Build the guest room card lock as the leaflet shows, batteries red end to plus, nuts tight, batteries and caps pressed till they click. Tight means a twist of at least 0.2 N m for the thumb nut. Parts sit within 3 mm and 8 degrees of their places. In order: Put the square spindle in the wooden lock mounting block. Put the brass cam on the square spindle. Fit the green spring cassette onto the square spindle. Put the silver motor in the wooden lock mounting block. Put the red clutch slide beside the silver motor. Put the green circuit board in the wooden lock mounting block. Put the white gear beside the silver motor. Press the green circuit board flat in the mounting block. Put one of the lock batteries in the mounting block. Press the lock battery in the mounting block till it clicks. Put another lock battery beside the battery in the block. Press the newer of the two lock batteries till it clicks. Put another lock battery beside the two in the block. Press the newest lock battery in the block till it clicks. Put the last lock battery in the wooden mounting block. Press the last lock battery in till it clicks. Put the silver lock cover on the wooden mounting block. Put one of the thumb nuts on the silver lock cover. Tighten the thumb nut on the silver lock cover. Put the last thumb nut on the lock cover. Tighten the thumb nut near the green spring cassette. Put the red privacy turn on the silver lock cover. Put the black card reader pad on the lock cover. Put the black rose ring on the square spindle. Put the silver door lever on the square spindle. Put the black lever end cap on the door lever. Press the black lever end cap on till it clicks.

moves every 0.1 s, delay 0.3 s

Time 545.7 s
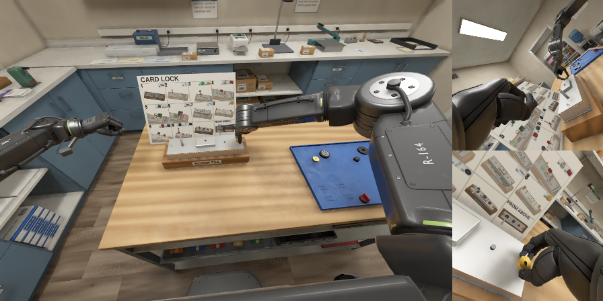C549 R514617368499600500507500600017t509524604i522552605m506555605r491536547l482535543e574543310 L409597358559573534433568470000t529446585i517465554m504466554r492468549l481468546e382564268 E495548

Rt505523491i497488496m499488495
hold
Rt498505498
hold
Rt496504499
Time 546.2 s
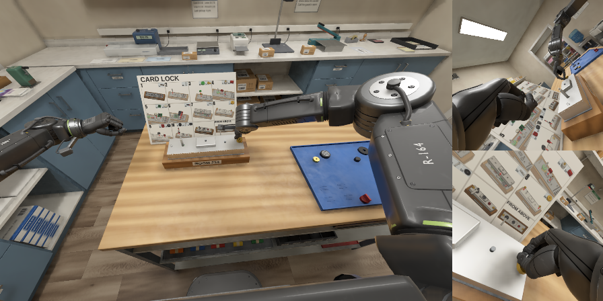C549 R514617368499600500507500600000t526544596i520549604m506552604r491536547l482535543e575543309 L409598357559573534433568470000t529446585i517465554m504466554r492468549l481468546e383564267 E495548

Rm500493497
hold
Rt495504498
hold
Rt500492504i500504500m501506500
Rt506485503i500506500m501506499
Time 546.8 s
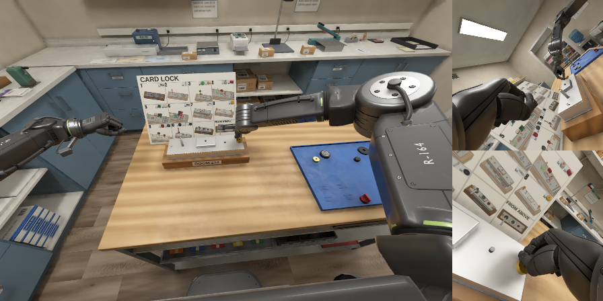C549 R514617368499600500507500600000t526546597i519550605m506552604r491536547l482535543e575543309 L409598357559573534433568470000t529446585i517465554m504466554r492468549l481468546e382564267 E495548

Rt510482503i499506500m501506499
Rt511481502i498506499m501506499
Rt508481501i499506499m501508500
Rt498483501i500505499m500507501
Rt492488503i501509501m498505502
Rt491492503i500506501m497502501
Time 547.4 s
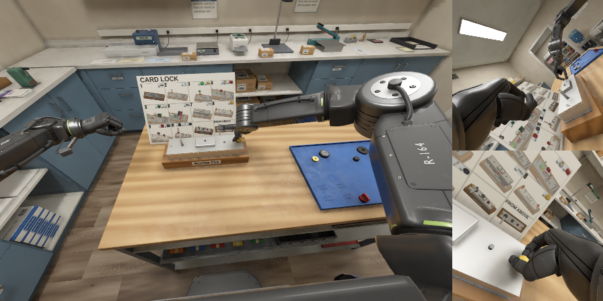C549 R514617368499600500507500600019t536527600i518558604m507560603r491536547l482535543e574543310 L409597358559573534433568470000t529446585i517465554m504466554r492468549l481468546e382564268 E495548

Rt494495503i500503501m497500501
Rt496497502i499500501
hold
Rm499500500
hold
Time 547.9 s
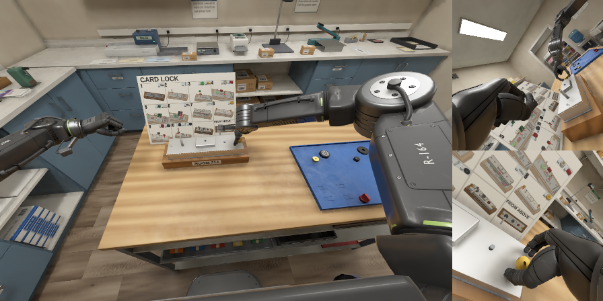C549 R514617368499600500507500600042t529511603i518566605m504566605r491536547l482535543e574543310 L409597358559573534433568470000t529446585i517465554m504466554r492468549l481468546e382564268 E495548

hold
R501488499t486501500i502500499m502500500r500498508l500498507
R502477498500499500500t486505500i502498500m502498500
R513474497500496500500t489502500m502499500e514485493
R525479495500491500500t496502500i501499500e526487488
R535485495500488500500t499507499i500496499m500496499r500500499l501500500
R540488495500486500500t500502500i500499500m500499500r500500501l501500500
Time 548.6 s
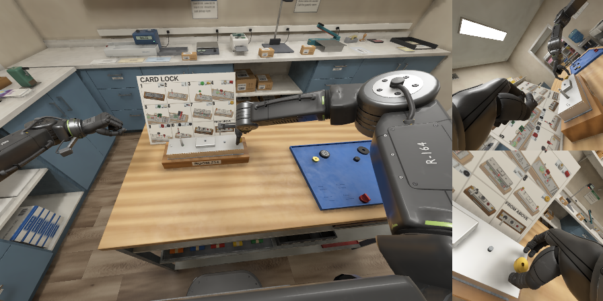C549 R514614368499600499507501600041t517511604i519565605m505565605r491534553l482533548e575541309 L409597358559573534433568470000t529446585i517465554m504466554r492468549l481468546e382564268 E495548

R549493493500484500500i500501500m500501500l500500501
R557499490500483500500t500498501m500502501r500500501e550502470
R564503487500483500500e555510464
R566503486500483500500e554515460
R566503486500483500500
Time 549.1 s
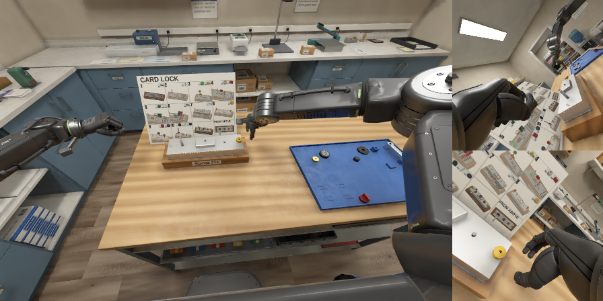C549 R526608366500600500491500600035t513516604i520563605m506563605r491534555l482533550e589538303 L409597358559573534433568470000t529446585i517465554m504466554r492468549l481468546e382564268 E495548

R565503487500483500500
R564506488500483500500e536520460
R564508488500483500500
R564509488500483500500
R565508488500483499500
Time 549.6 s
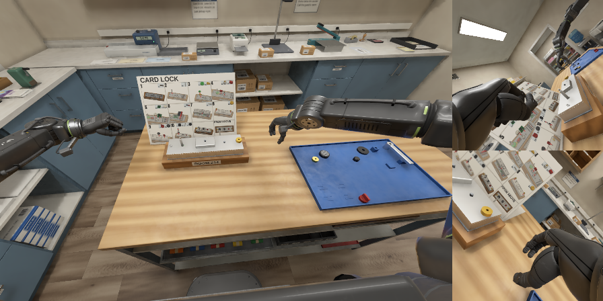C549 R552609361500600500468500595037t513515605i520564605m506564605r491534556l482533550e610543287 L409598358559573534433568470000t529446585i517465554m504466554r492468549l481468546e382564268 E495548

R566507488500483499500
R564508489500483499500
R554513492500488500500
R541519496
R530524499
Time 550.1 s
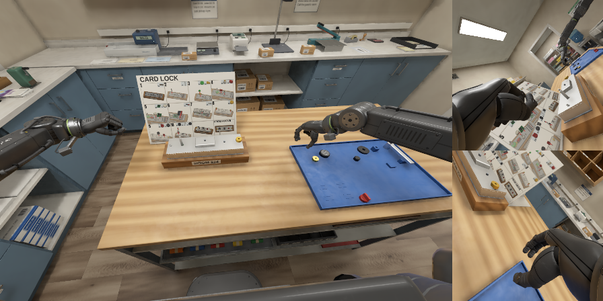C549 R578612357500600500446500584037t513515605i520564605m505564605r491534556l482533550e621550272 L409597358559573534433568470000t529446585i517465554m504466554r492468549l481468546e382564268 E495548

R524525501
R516523500e497503507
R508520498
R502519497
R500518497
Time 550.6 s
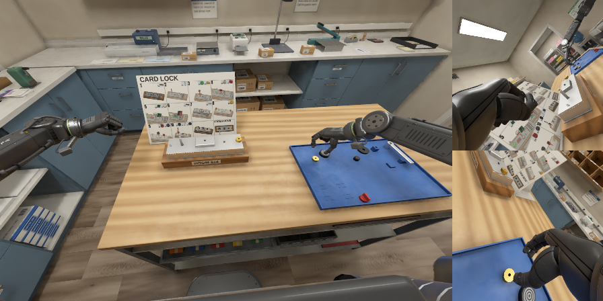C549 R596619355500600499438500578037t513515605i520564605m505564605r491534556l482533550e622554268 L409597358559573534433568470000t529446585i517465554m504466554r492468549l481468546e382564268 E495548

R499513498
hold
hold
R500499499
hold
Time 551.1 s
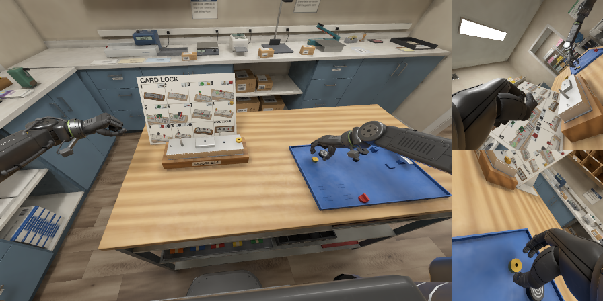C549 R598628355500600499438500578037t513515605i520564605m505564605r491534556l482533550e622557270 L409598358559573534433568470000t529446585i517465554m504466554r492468549l481468546e382565268 E495548

hold
hold
hold
R499499500
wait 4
R498507499501499500500
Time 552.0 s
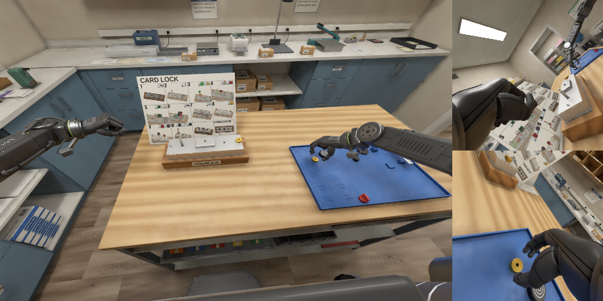C549 R597629355500600499438500578037t513515605i520564605m505564605r491534556l482533550e621557270 L409598358559573534433568470000t529446585i517465554m504466554r492468549l481468546e382565268 E495548

R497513499
R498517498
R499515498
hold
R500504498
hold
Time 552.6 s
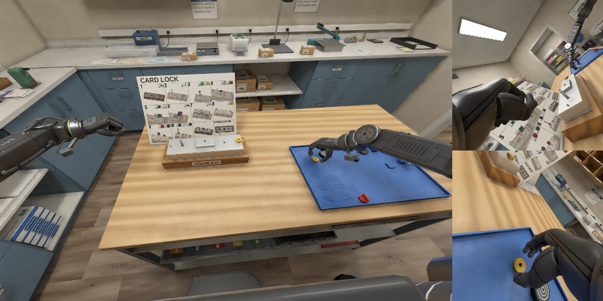C549 R597632355500600500437500578037t513515605i520564605m505564605r491534556l482533550e621558271 L409598358559573534433568470000t529446585i517465554m504466554r492468549l481468546e382565268 E495548

hold
hold
Rt500504500i500498500m500497500
Rt500506500i500496500m500495500
Rt500506500i500496500m500495500
Rt500506500i500496501m500495500
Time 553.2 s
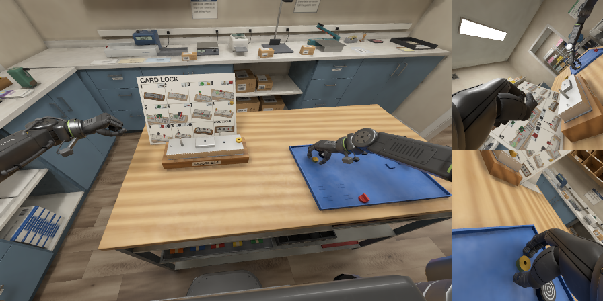C549 R597635355500600500437500578037t513515605i520564605m505564605r491534556l482533550e621559272 L409598358559573534433568470000t529446585i517465554m504466554r492468549l481468546e382565268 E495548

Rt500505500i500496500m500495500
Rt500505500i500495500m500495500
Rt500500499i500494500m500499500
Ri500495500
Rt500504499i500499500m500498499
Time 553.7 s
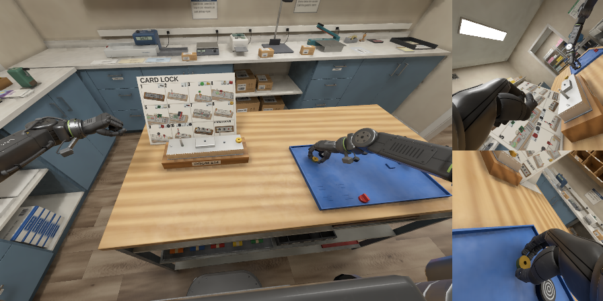C549 R597635355500600500437500578023t513522605i520558605m505557606r491534556l482533550e621559272 L409598358559573534433568470000t529446585i517465554m504466554r492468549l481468546e382565268 E495548

Rt500511498i500498499m500495498r500500499l501500499
Rt501514497i499497498m500494498r500500497l501500498
hold
Rt501511497i499495498l501500498
Ri499495499m499493498r500500498l501500498
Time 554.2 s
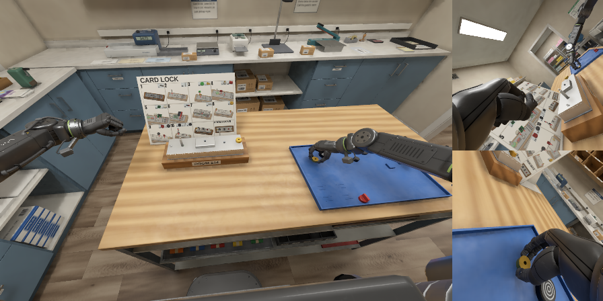C549 R597635355500600500437500578020t513523605i520555606m506556605r491534555l482533550e621559272 L409598358559573534433568470000t529446585i517465554m504466554r492468549l481468546e382565268 E495548

Rr500500498
R499497499
R500494499t501512497r500500498l500500498
R500490499i500494499r500500498
R500488498t500512497r500500498l500500498
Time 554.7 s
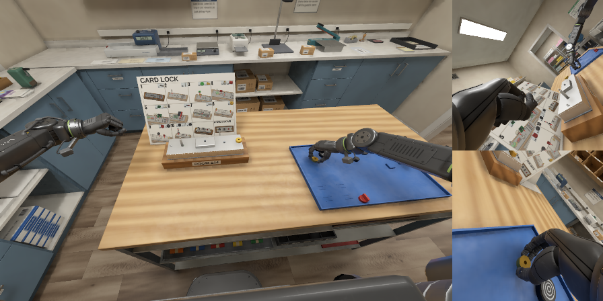C549 R597635355500600500437500578019t513524604i520555605m505556606r492534552l483533547e621559272 L409598358559573534433568470000t529446585i517465554m504466554r492468549l481468546e382565268 E495548

R498486498r500501498
R496484498i499494498m500493497l500501499
R494482499t501513496r500501498l500501499
R493481499
R493483499t501514496r500501499l500501499
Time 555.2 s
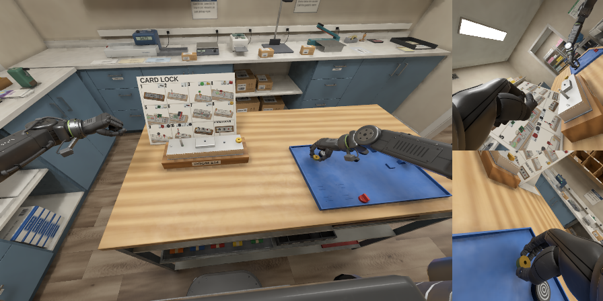C549 R597631355500600500437500578019t513524605i520555606m505556606r492534549l482533544e621558270 L409598358559573534433568470000t529446585i517465554m504466554r492468549l481468546e382565268 E495548

hold
Rm500493497
Ri499494498r500501499
Rl500501500
hold
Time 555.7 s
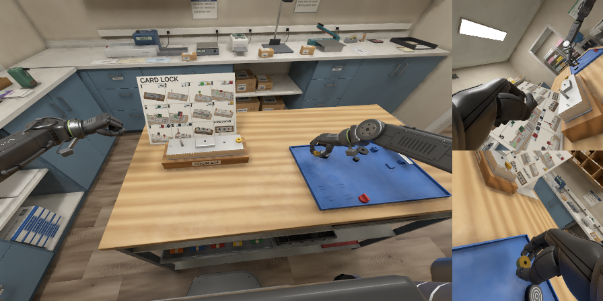C549 R594625355500600500437500578019t513524605i520555605m505556605r492535547l482534543e622556269 L409598358559573534433568470000t529446585i517465554m504466554r492468549l481468546e382565268 E495548

B500502500
B500508500
B500521500
B500535500
B499547500
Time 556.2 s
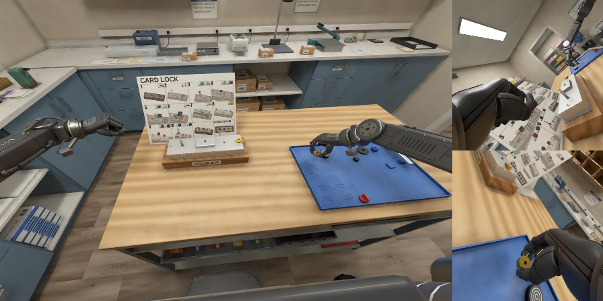C549 R594625355500600500437500578019t513524605i520555605m505556605r492536547l482535543e622556269 L409598358559573534433568470000t529446585i517465554m504466554r492468549l481468546e381565268 E495548

B499555500
B499560500
B500560500
R502500499 B500554500
B500544500
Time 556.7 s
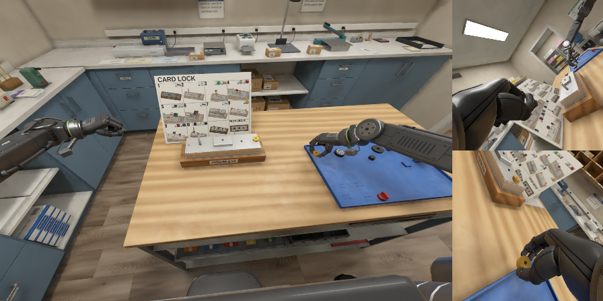C549 R594625355500600500437500578019t513524605i520555605m505556605r492536547l482535543e625556269 L408598358559573534433568470000t529446585i517465554m504466554r492468549l481468546e385565269 E495548

B499532500
B499518500
hold
hold
hold
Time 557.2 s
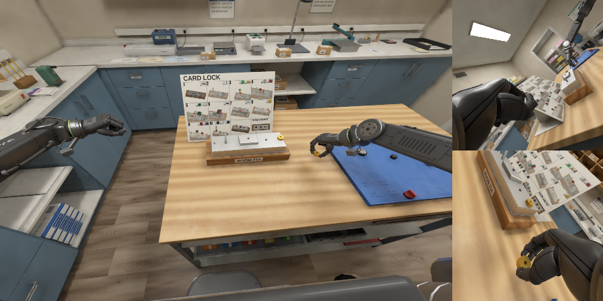C549 R595625355501600500437500578019t513524605i520555605m505556605r492536547l482535543e625556269 L410598358560573534434568470000t529446585i517465554m504466554r492468549l481468546e385564268 E495548

hold
hold
hold
hold
hold
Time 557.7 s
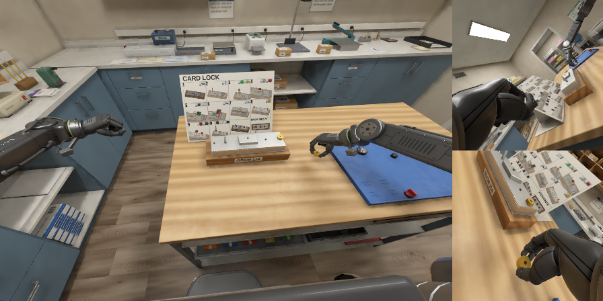C549 R594625355500600500437500578019t513524605i520555605m505556605r492536547l482535543e621556269 L409598358559573534433568470000t529446585i517465554m504466554r492468549l481468546e381565268 E495548

R499498499500499500500
R487490500500495500500
R474479501500491500500
R464471502500487500500
R461467503500486500500
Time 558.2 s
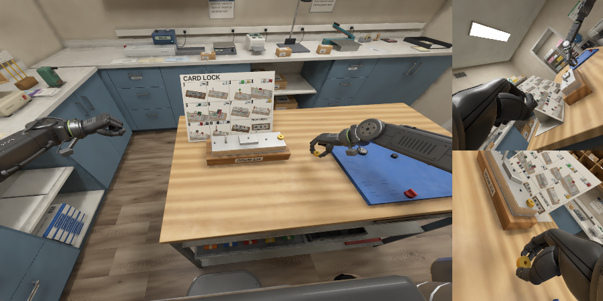C549 R594625355500600500437500578019t513524605i520555605m505556605r492536547l482535543e622556269 L409598358559573534433568470000t529446585i517465554m504466554r492468549l481468546e382565268 E495548

R459465503499485501500
R457465503499485501500
R451471503500484501500i498493498m501493498e486489523
R443479503500483500500e481489530
R438485504500482500500e477491533
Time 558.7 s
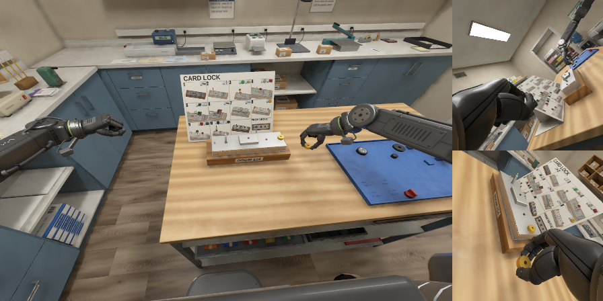C549 R580613356500600500424500565019t513524605i520555605m505556605r492536547l482535543e620554273 L409598358559573534433568470000t529446585i517465554m504466554r492468549l481468546e382565268 E495548

R437489504500482500500e474494535
R439492504500482500500e472496534
R439493502500481500500e469497535
R438492501500481501500e466496534
R436491501500481501500
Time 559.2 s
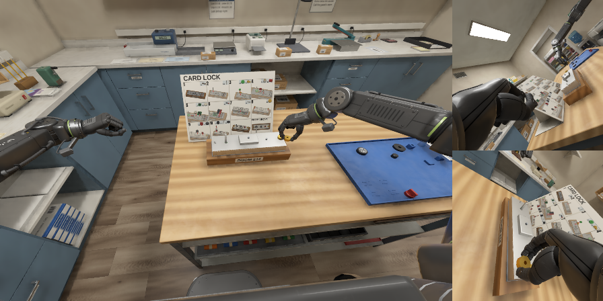C549 R557606358500600500411500545019t513524605i519555605m506556605r492536547l482535543e613549284 L409598358559573534433568470000t529446585i517465554m504466554r492468549l481468546e382564268 E495548

R435491503500482501500
R434490505500482500500
R434491505501482500500
R435491504501482501500e447501530
R440494503501484501500
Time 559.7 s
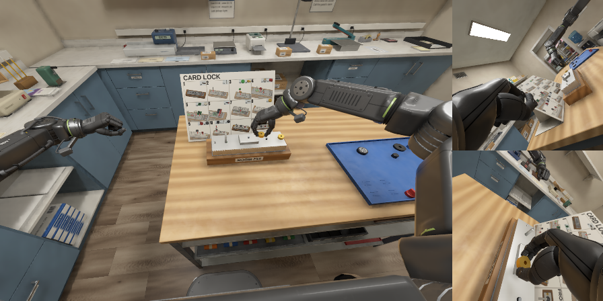C549 R531602360500600499402500520019t513524605i519555605m506556605r492536547l482535543e600547297 L409597358559573534433568470000t529446585i517465554m504466554r492468549l481468546e382564268 E495548

R445499502500487501500
R450503503501489500500
R454504503500490500500
R454504504501490500500
R456505505501490501500e446509509
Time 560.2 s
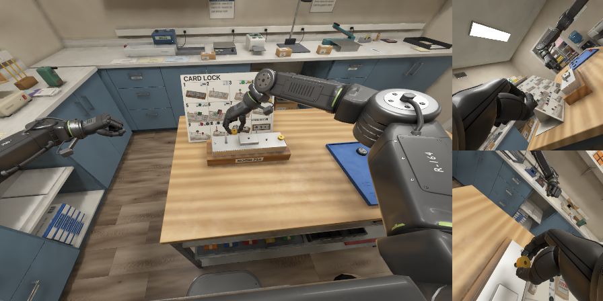C549 R506601362500600499400500497019t513524605i519555605m506556605r492536547l482535543e580549309 L409598358559573534433568470000t529446585i517465554m504466554r492468549l481468546e382565268 E495548

R469509503
R484512502
R497514500
R503515500500500500500
R503513500
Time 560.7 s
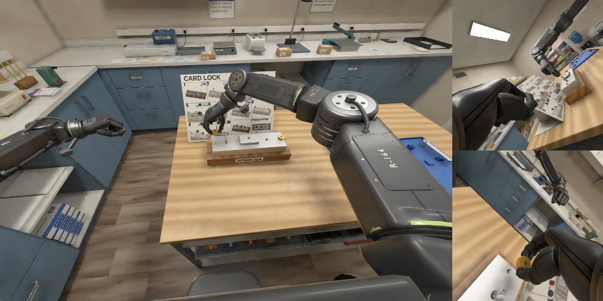C549 R490603364500600499401500485019t513524605i519555605m506556605r492536547l482535543e560553314 L409598358559573534433568470000t529446585i517465554m504466554r492468549l481468546e382564268 E495548

R502511500
R501510499
R502510499
R503510499
R504509499
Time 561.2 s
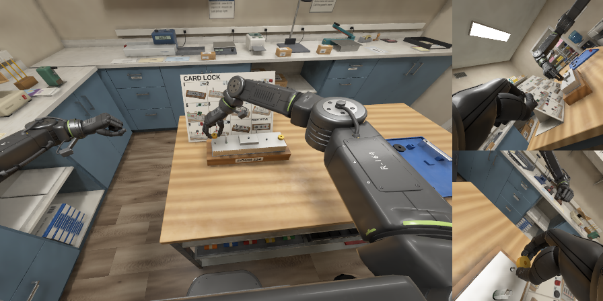C549 R489609365500600499401500484019t513524605i519555605m506556605r492536547l482535543e557556314 L409598358559573534433568470000t529446585i517465554m504466554r492468549l481468546e382564268 E495548

hold
hold
hold
hold
R501499498
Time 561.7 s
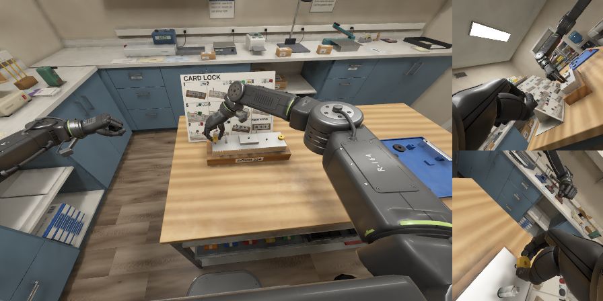C549 R489613365500600499401500484019t513524605i519555605m506556605r492536547l482535543e557558314 L409598358559573534433568470000t529446585i517465554m504466554r492468549l481468546e382564268 E495548

Ri499494498m499492497
R501500498502500501500
R500502498504500503500
R500503498505500504500
R500503498
R501502498
hold
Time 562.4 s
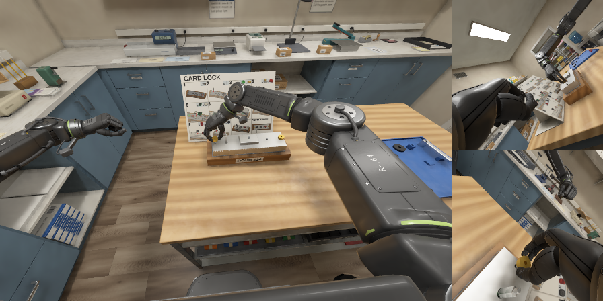C549 R489614365499600502401499484019t513524605i519555605m505556605r492536547l482535543e559559314 L409598358559573534433568470000t529446585i517465554m504466554r492468549l481468546e382564268 E495548

hold
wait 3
R502499498
R503499498
hold
hold
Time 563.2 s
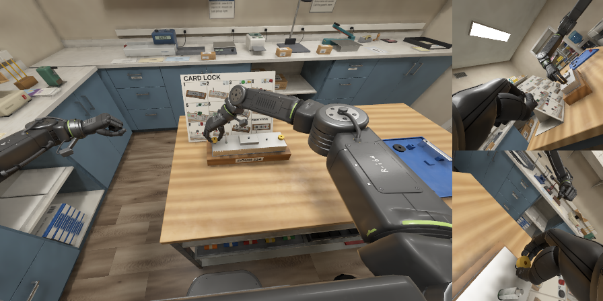C549 R489615365497600504401497484019t513524605i519555605m505556605r492536547l482535543e560560313 L409598358559573534433568470000t529446585i517465554m504466554r492468549l481468546e382564268 E495548

hold
R502501499
R502503499
R501504498
R501504498
R501503498
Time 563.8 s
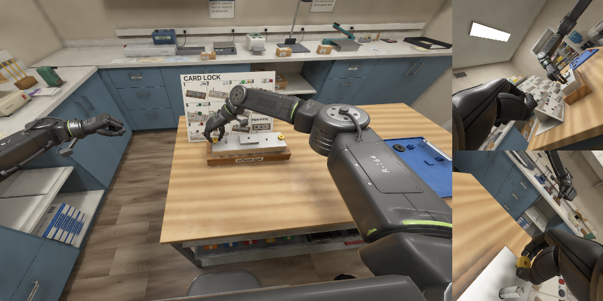C549 R489615365497600504401497484019t513524605i519555605m505556605r492536547l482535543e561560313 L409598358559573534433568470000t529446585i517465554m504466554r492468549l481468546e382564268 E495548

R501504499
hold
hold
hold
hold
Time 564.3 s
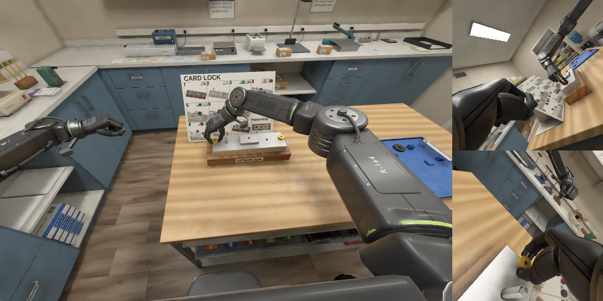C549 R489616365497600504401497484019t513524604i519555605m505556605r492536547l482535543e561561313 L409598358559573534433568470000t529446585i517465554m504466554r492468549l481468546e382564268 E495548

R501500498500507500500e503494500
R501500499500514500500
R501500499500520500500
R501501499500523500500
R500501498500524500500m500491497
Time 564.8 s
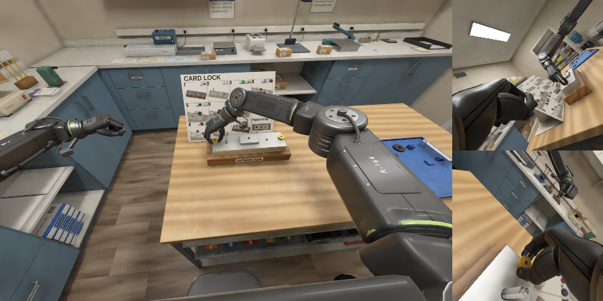C549 R489617365497600504401497487019t512524604i519555605m505556605r492536547l482535543e561561313 L409598358559573534433568470000t529446585i517465554m504466554r492468549l481468546e382565268 E495548

R500501498500524500500
R500501498500523500500
R500501498500523501500e500476499
R501500498500523501500
R500500499500523500500
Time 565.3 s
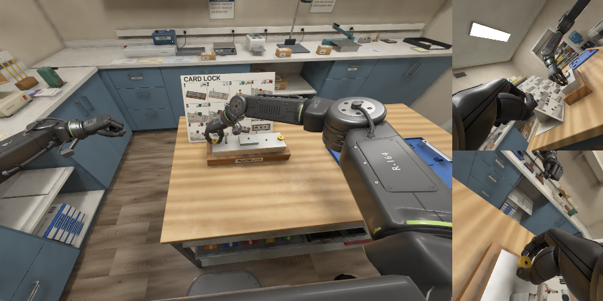C549 R489617365499600505402498519019t512524604i519555605m505556605r492536547l482535543e566555313 L409599358559573534433568470000t529446585i517465554m504466554r492468549l481468546e382565268 E495548

R501500499500523500500
R501500499500523500500e482470498
R501500498500523500500e481474497
R501500498500523500500e482479497
R501501498500523500500e485487498
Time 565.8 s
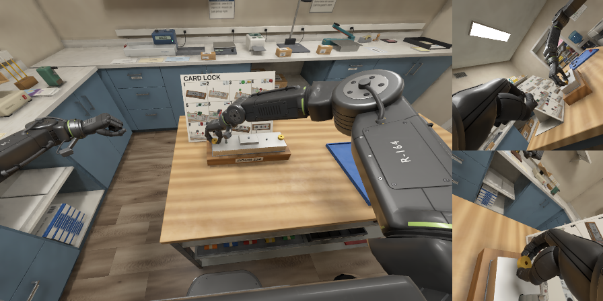C549 R489617365500600505413498549019t512524604i519554604m505556605r492536547l482535543e564543312 L409598358559573534433568470000t529446585i517465554m504466554r492468549l481468546e382565268 E495548

R501500498500524500500e491496500
R501501498500524500500e496505502
R501500498500524500500e499512503
R500500498501524500500t504514496i499494499m500490496e499516504
R500500499501524500500e498517504
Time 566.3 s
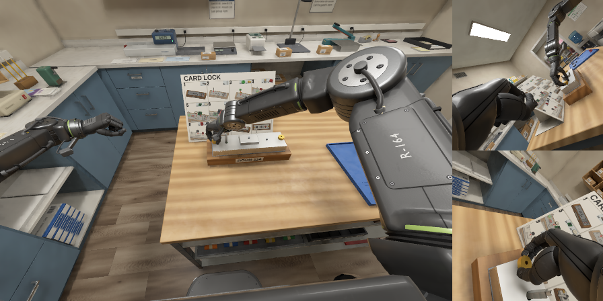C549 R489617365502600504433498574019t511524604i519555605m505556605r492536547l482535543e559534311 L409598358559573534433568470000t529446585i517465554m504466554r492468549l481468546e382564268 E495548

R500500499501524500500e494515504
R500500498500523500500e492514503
R500500498500523500500e491516503
R500500498500522500500e492518503
R500500498500516500500e493515503
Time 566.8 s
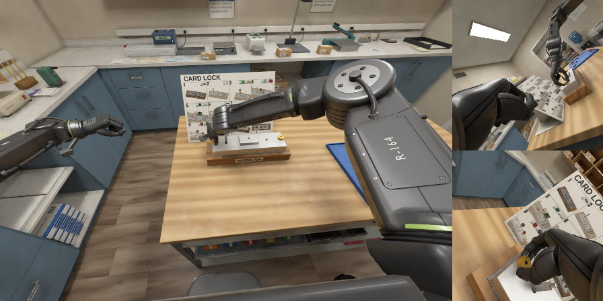C549 R488617365503600504461497592019t513524604i519555605m505556605r492536547l482535543e558539312 L409598358559573534433568470000t529446585i517465554m504466554r492468549l481468546e382565268 E495548

hold
R500500498500504500500
hold
hold
hold
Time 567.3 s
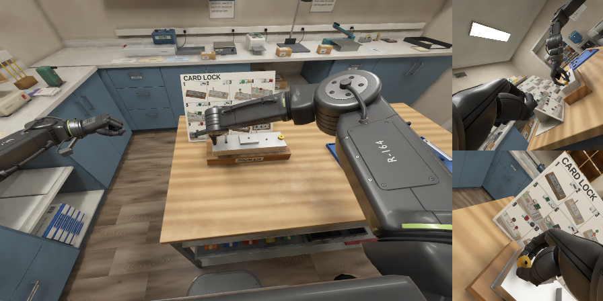C549 R488616365504600504483497598019t513524604i519555605m505556605r492536547l482535543e556543313 L409598358559573534433568470000t529446585i517465554m504466554r492468549l481468546e382564268 E495548

R500500498499506500500
R500500498499512500500
R499500498499517500500
R499500499500519500500
R499500499500519500500
R500500499500519500500
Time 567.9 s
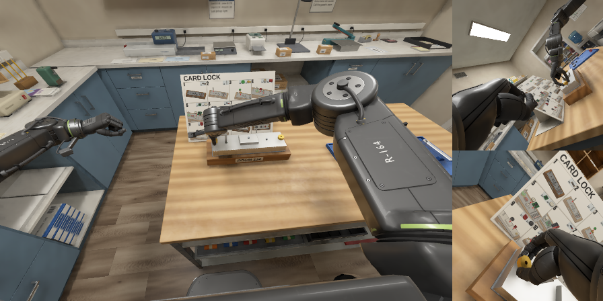C549 R488616365504600503489497599019t513524604i519555605m505556605r492536547l482535543e554544313 L409598358559573534433568470000t529446585i517465554m504466554r492468549l481468546e382564268 E495548

R499500499500520500500
R499500499500519500500e481504499
R499500499500514500500e485503499
Re490501499
hold
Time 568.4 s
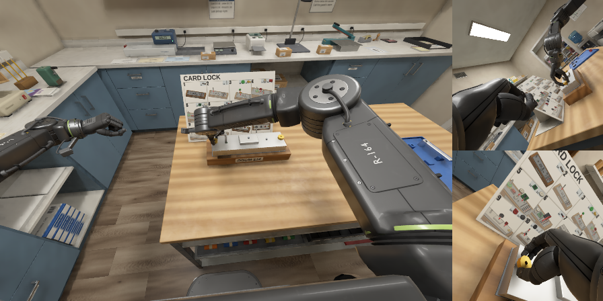C549 R488616365505600502515497599019t512524604i519555605m505556605r492536547l482535543e548546314 L409598358559573534433568470000t529446585i517465554m504466554r492468549l481468546e382564268 E495548

hold
R500500498
R500500498499500500500
hold
hold
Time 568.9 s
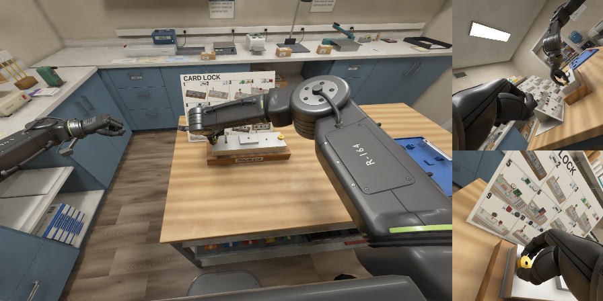C549 R487616365505600502527497596019t512524604i519554605m505556605r492536547l482535543e545546313 L409598358559573534433568470000t529446585i517465554m504466554r492468549l481468546e382564268 E495548

Rt502507498i500497499m500495498
Rt500501500i500500501m500499500
Rt500499500i500501500m500501500
Rt500499500i500502500m500501500
Rt501498500i500502500m500502500
Rt501497500i500503500m500502500
Rt501494500i500505500m500505499r500499503l500498502
Ri500505500m500505499l500499502
Rm500502500r500498506l500498504
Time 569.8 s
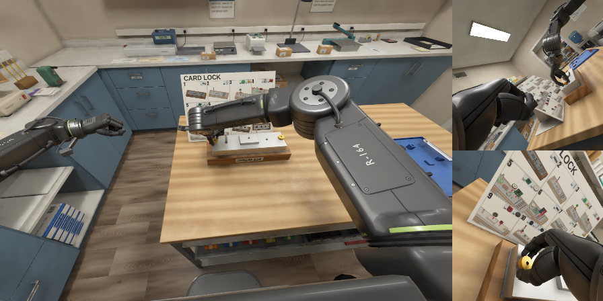C549 R487617365505600502527497596023t511522605i520556605m505559606r492536547l482535543e545546313 L409598358559573534433568470000t529446585i517465554m504466554r492468549l481468546e382564268 E495548

hold
Rr500500503l500500501
Rm500499500r500500503l501500503
hold
hold
